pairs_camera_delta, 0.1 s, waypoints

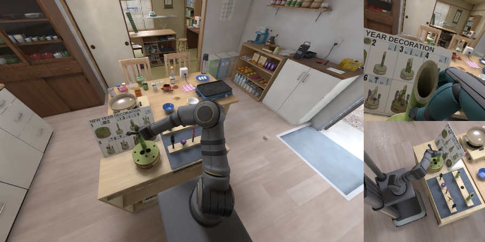R -265 83 758, -48 60 64, -2 -74 67, 28, tips 13 17 105, 18 58 105, 4 58 105. Base. Camera 848, 0 -68 -73

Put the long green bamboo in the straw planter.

position x=-1 y=+5 z=+5 rotation rx=-0.5 ry=+0.0 rz=+0.0 grip=-14 thumb thumb_x=+1 thumb_y=+15 thumb_z=-3 index index_x=-1 index_y=-9 index_z=-2 middle middle_x=+0 middle_y=-6 middle_z=-2 | base forward=+1 left=+0 turn_left=+0.0
